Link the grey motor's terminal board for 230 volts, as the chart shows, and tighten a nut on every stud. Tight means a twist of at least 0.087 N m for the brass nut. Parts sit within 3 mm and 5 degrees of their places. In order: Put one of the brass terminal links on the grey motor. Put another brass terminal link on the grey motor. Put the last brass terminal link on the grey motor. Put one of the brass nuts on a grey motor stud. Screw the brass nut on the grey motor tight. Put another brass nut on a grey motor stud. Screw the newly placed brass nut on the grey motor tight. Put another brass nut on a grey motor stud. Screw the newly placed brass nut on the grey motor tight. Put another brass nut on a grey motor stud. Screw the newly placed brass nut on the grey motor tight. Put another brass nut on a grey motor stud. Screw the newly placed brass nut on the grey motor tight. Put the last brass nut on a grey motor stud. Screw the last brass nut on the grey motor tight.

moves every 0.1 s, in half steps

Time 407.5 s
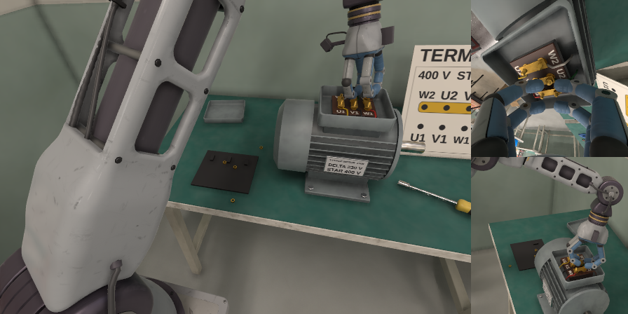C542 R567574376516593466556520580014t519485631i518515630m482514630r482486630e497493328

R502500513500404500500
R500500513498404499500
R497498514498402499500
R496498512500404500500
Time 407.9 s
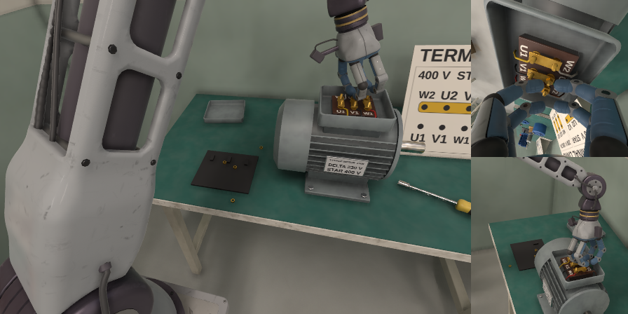C542 R568574379534593484489521597014t519485631i518515630m482514630r482486630e489484321

R494498511500412500500
R494500511500420500500
R494504508500442500500
R496508503501468498500
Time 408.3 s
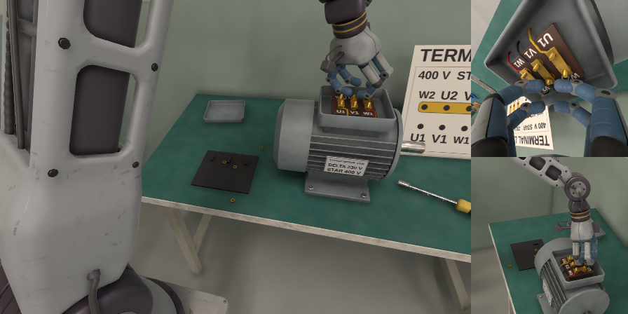C542 R567574382537593505438521576014t519485631i518515630m482514630r482486630e486479314

R499506502500486500500
R500502500
hold
hold
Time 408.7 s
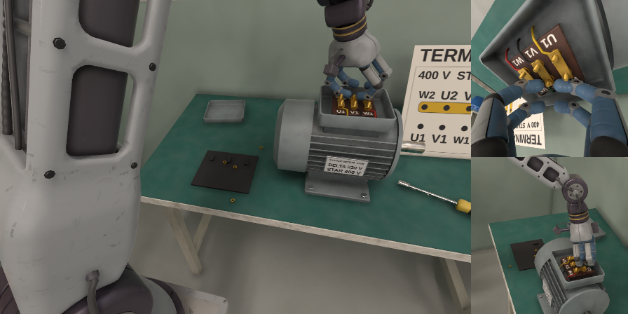C542 R567575382537593507434521572013t519485631i518514630m482514630r482486630e485479313

hold
hold
Rt500502500i500499500m500499500r500501500
Rt500505500i500495500m500496500r500504500
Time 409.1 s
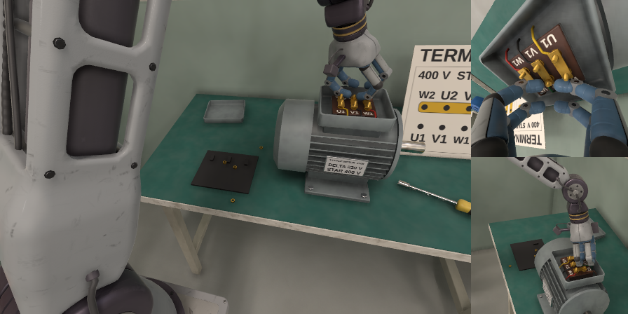C542 R567575382537593507434521572013t519485631i518514630m482514630r482486630e486479313

Rt500505500r500505500
Rt500505500i500495500m500496500
Rt500499499i500501500m500495500r500505500
Rr500505500
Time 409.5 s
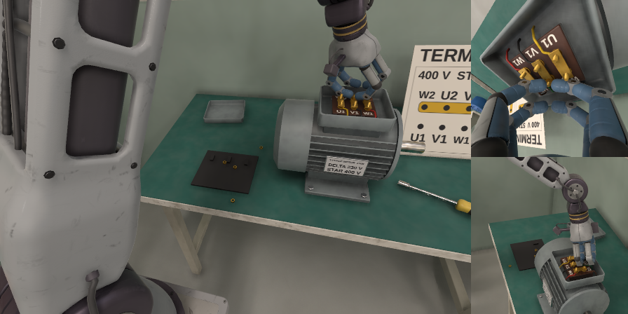C542 R567575382537593507434521572006t519489631i518511631m482509630r482491630e485479313

Rm500495500
Rt500501500i500498500m500499500r500500499
Rt500504499i500494498m500497498r500503498
Rm500496497r500504497
Rt500504498
Ri500495498r500504498
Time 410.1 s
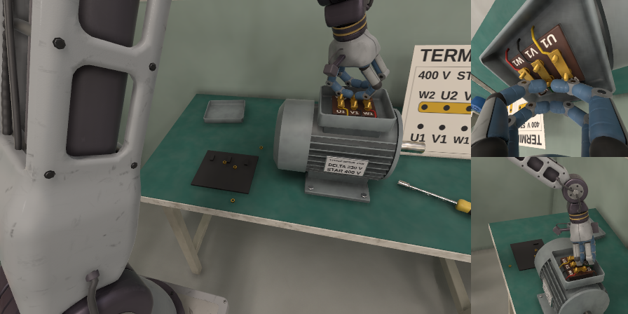C542 R567575382537593507434521572005t519489630i518510630m482506630r482494630e485479313

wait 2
R500502500500504500500
R501502498500514500500
R504500497500522500500
R504500497501530498500
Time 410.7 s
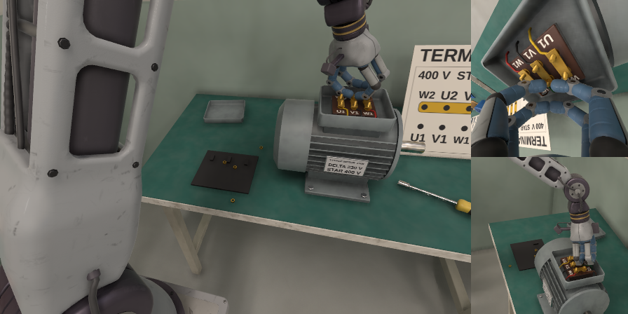C542 R567575382537593504440521577005t519489630i518510630m482506630r482494630e486480314

R503500495501536498500
R503500495502538501500
R503502495502536501500
R503502495500536500500
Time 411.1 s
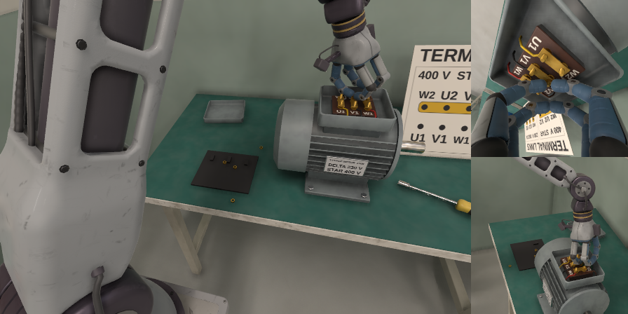C542 R568575381537593495463520591005t519489630i518510631m482506630r482494630e487481317

R503500495500536500500
R503500495500536500500
R503500495500538500500
R500500496500538500500
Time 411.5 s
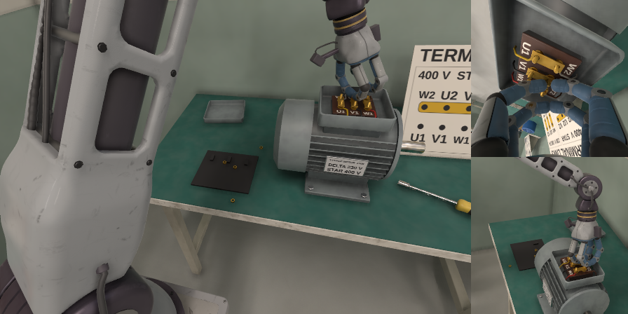C542 R568575379534593485490520597005t519489630i518510631m482506630r482494630e489484321

R500502496500536500500
R500500496500536500500t500503499i500494497
R500500496500536500500t500502499i500495497m500497499r500503499
R501502494500536500500m500498499r500502499
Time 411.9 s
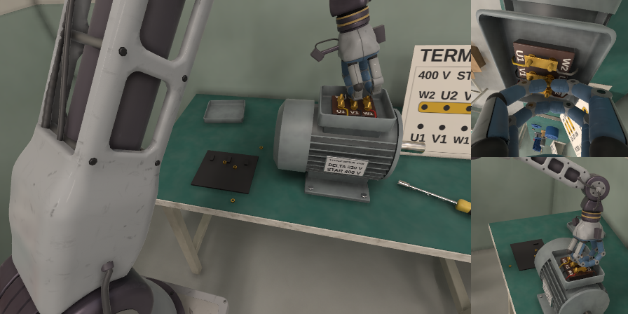C542 R568575378529593476516520597005t519489631i518510631m482506630r482494630e492487324

R501502494500536500500i500496497
R500500496500536500500i500496498
R500500496500536500500
R497500496500536500500
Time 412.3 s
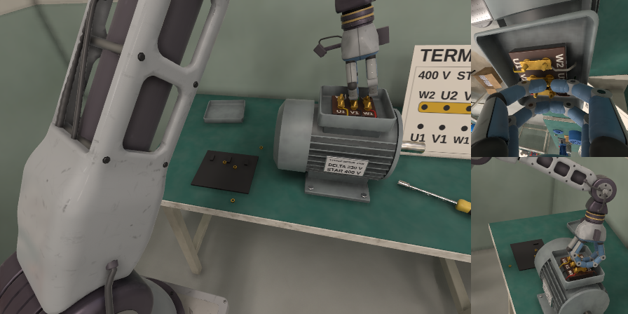C542 R568575377521593470542520589005t519489631i518510630m482506630r482494630e495491327

R497502496500538500500
R497502496500538500500
R498502495500536500500
R497502494500536500500
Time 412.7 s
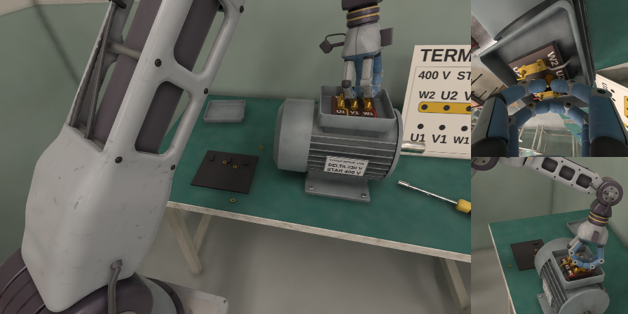C542 R567575376512593465565519574005t519489631i518510630m482506630r482494630e499494329

R497502494500536500500
R496502495500536500500
R496502495500536500500i500495497m500497498r500503498
R496502495500536500500t500503499i500494497
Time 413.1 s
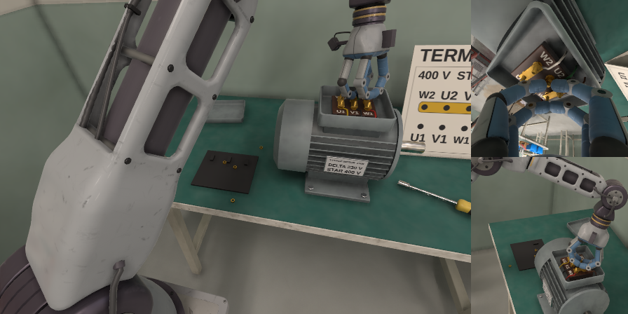C542 R566575374502593463582519554005t519489630i518510630m482506630r482494630e502497330

R496502495500536500500m500496498r500504498
R496502495502538501500
R496502495500534500500
R496502498500528500500
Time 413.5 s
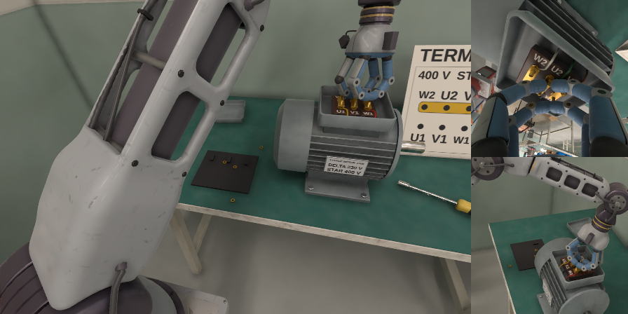C542 R565575374492593465594519530005t519489631i518510630m482506630r482494630e505499330

R496502498500518500500
R498502499500508500500
hold
hold
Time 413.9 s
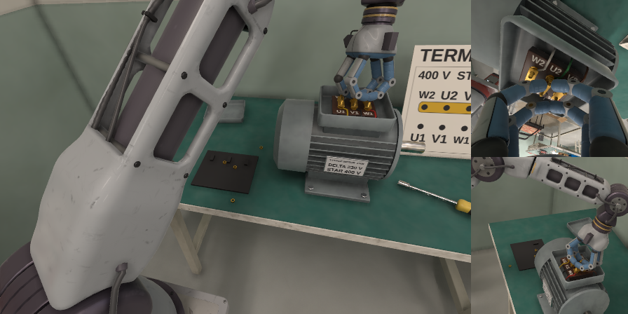C542 R564575374489593466596519522005t519490631i518511630m482507630r482493630e505499329

Rt500502499i500497498m500498499r500502499
Rt500501500i500499500m500499500r500501500
Rt500499500i500501500m500501500r500499500
hold
Rt500498500i500502500m500501499r500499499
R500502500500500500500t500498500m500501500r500499500
Rt500496500i500505500m500504500r500496500
R500500500t500497500i500505501
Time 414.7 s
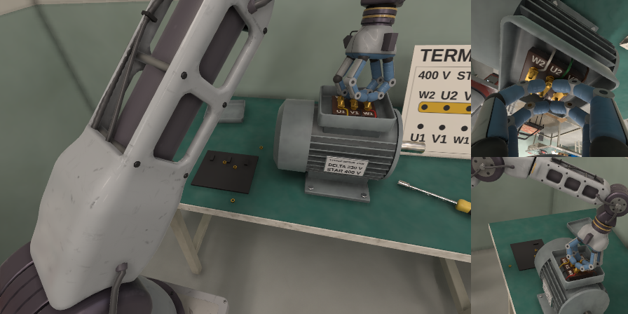C542 R564575374489593466596519522009t519487631i518512630m482509630r482492630e505499329

Ri500506501
hold
R500498500500498500500
R500494500500492500500
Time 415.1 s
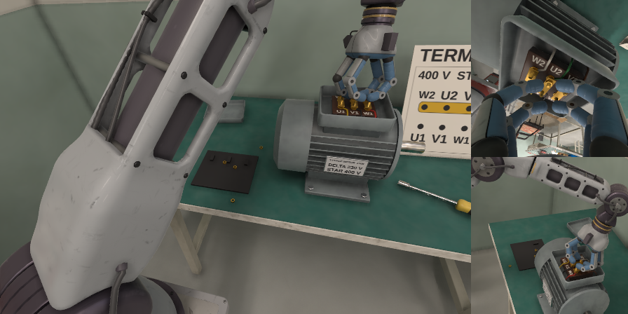C542 R564575374489593466596519522016t519485631i518517630m482511630r482489630e505499329

R502492501500476500500i500498500m500503500r500497500
R507494504500452500500t500501500i500497500
R508498506498430499500
R508500511498414499500m500501501r500499501
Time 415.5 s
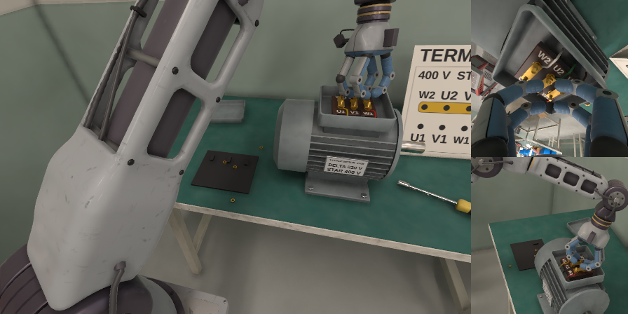C542 R566574374501593464583519552014t519485631i518515630m482514630r482486630e502497329

R508500511498406499500
R507498513498404499500
R504498514500402500500
R501500514500402500500
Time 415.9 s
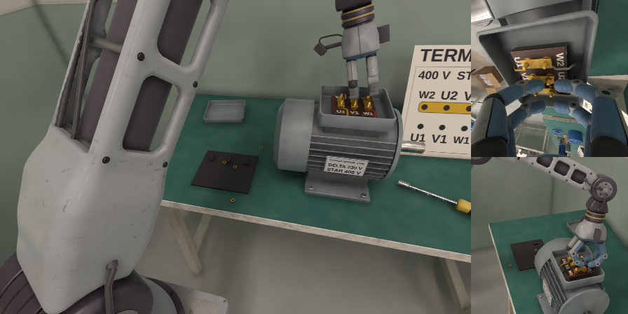C542 R568574377525593472529520594013t519486631i518515630m482514631r482486631e494489325

R500498513499404497500
R495500513498404499500
R494500511500408500500
R495500509500418500500
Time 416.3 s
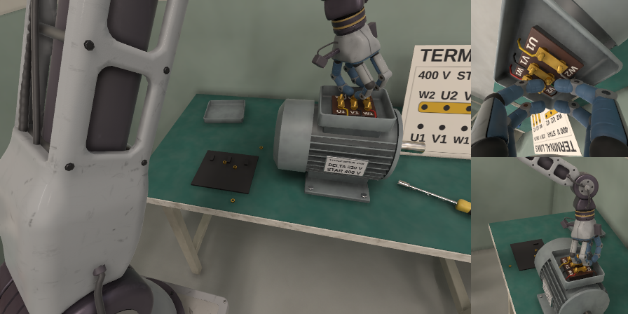C542 R568574381537593495461521590013t519486631i518515630m482514631r482486631e487481317

R496500507500436500500
R497506505500460500500
R499506502500482500500
R499504502500494500500
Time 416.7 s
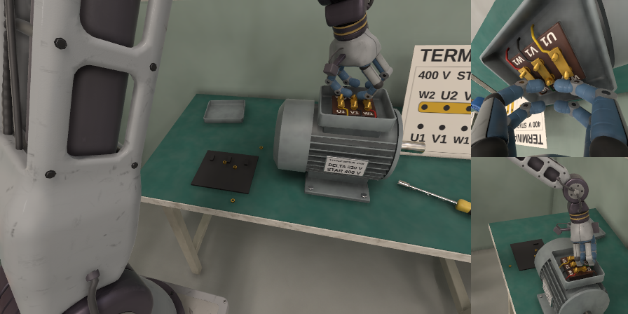C542 R567575382537592507434521573013t519486631i518515630m482514631r482486631e486479313

hold
hold
R499500497t500501500i500499500m500498500r500502500
Rt500505500i500496500m500495500r500505500
R499500497i500495500m500495500r500505500
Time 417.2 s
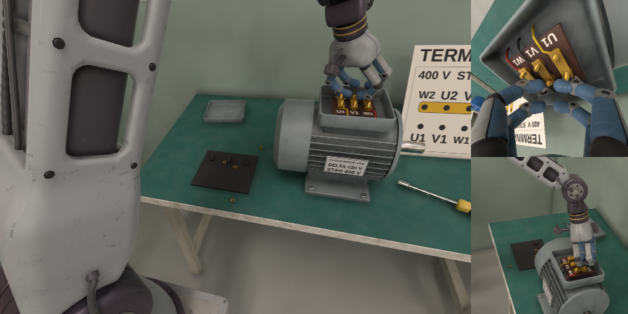C542 R567575382537592507434521572011t519487631i518514630m482513631r482487631e485479313

Rt500504500m500495500r500505500
Rt500499500i500495501m500495500r500505500
Ri500501500m500495500r500505500
Rt500501498i500497498m500498498r500502498
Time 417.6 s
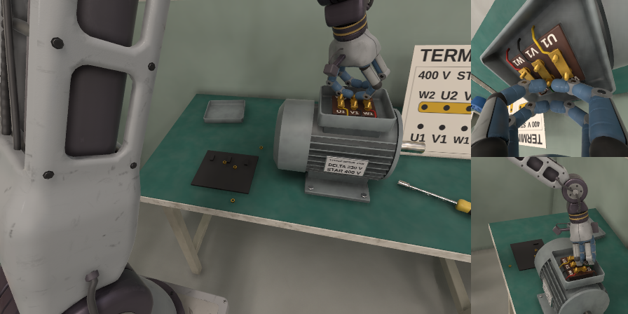C542 R567575382537592507434521572006t519489631i518510631m482507631r482493631e485479313

Rt500504497i500495496m500496496r500504496
Rt500504498i500495497
Ri500494498r500504498
hold
R501500498500508500500
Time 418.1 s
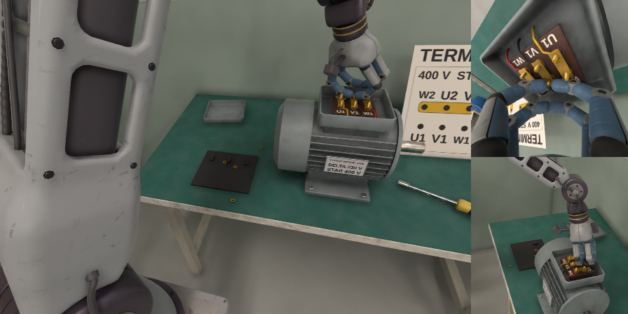C542 R567575382537592507435521573005t519490630i518511631m482506629r482494629e485479313

R502500496500518500500i500494497
R502502496500528500500
R503502495500534500500
R503500495500536500500
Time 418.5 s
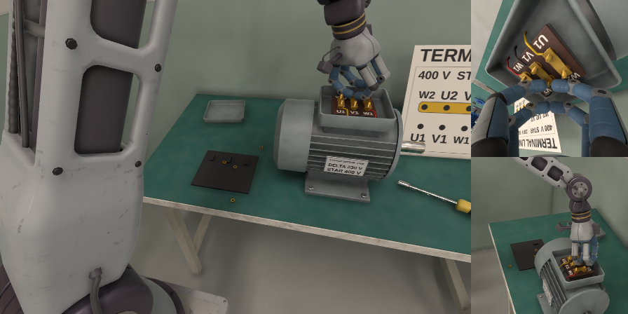C542 R567575381538593499452520585005t519490630i518511631m482506629r482494629e486480315

R504500493500538500500
R503502495500538500500
R503502495500536500500
R503502495500536500500
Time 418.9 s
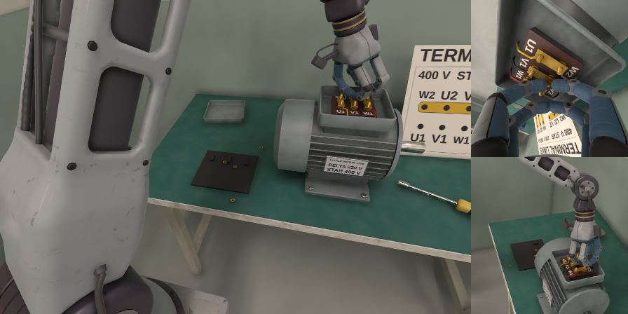C542 R568575380536593489477520595005t519490630i518511631m482506629r482494630e488483319

R503500495500536500500
R501500494500536500500
R501500494501538498500
R501500494500538500500
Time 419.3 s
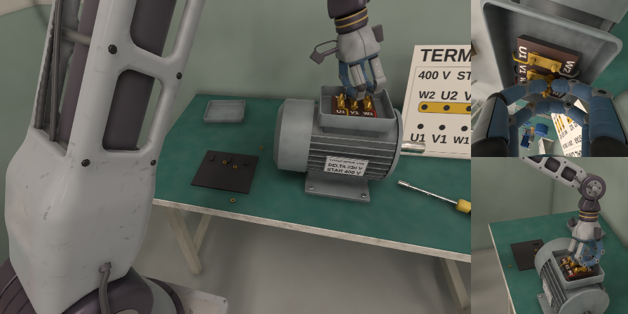C542 R568575378532593480504520598005t519490630i518511631m482506629r482494630e490485322

R501500494500536500500
R501500494500536500500
R500500496500536500500
R500502496500536500500
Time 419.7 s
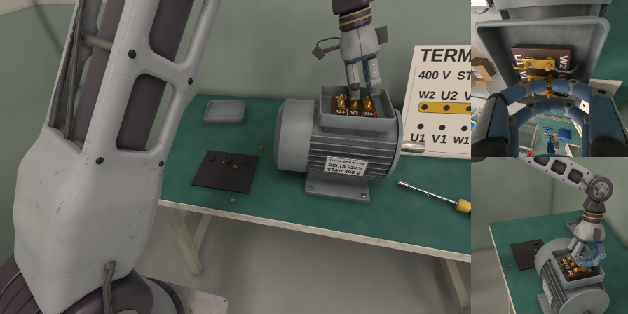C542 R568575377525593472530520593005t519490630i518511631m482506629r482494630e493489325

R500502496500536500500
R498502495500536500500
R498502495500536500500
R497502496500538500500
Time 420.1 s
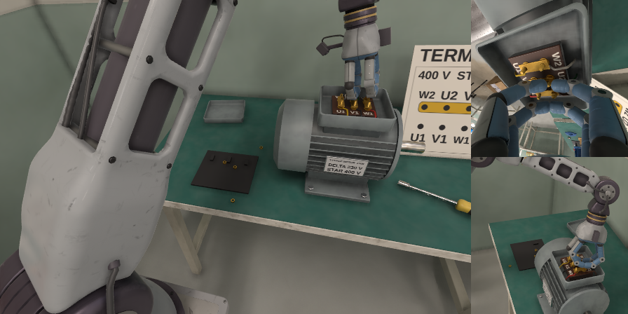C542 R567575376517593467554519582005t519490630i518510630m482506629r482494630e497492327

R497500496500538500500
R497502496500536500500
R497502496500536500500
R496500498500536500500
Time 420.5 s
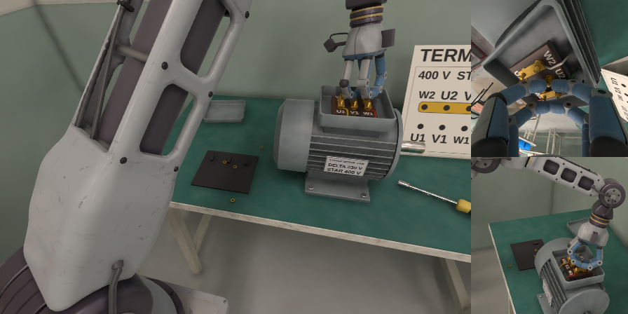C542 R566575375507593464575519564005t519489630i518510630m482506629r482494630e500495329

R495500497502536501500
R495500497502536501500
R495500497500536500500
R495502497500536500500
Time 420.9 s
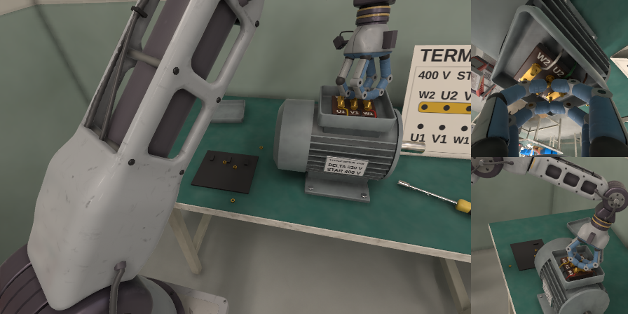C542 R565575374497593464589519542005t519490630i518510630m482506629r482494630e503498330

R495502497500536500500
R496502498500532500500
R496502498500524500500
hold
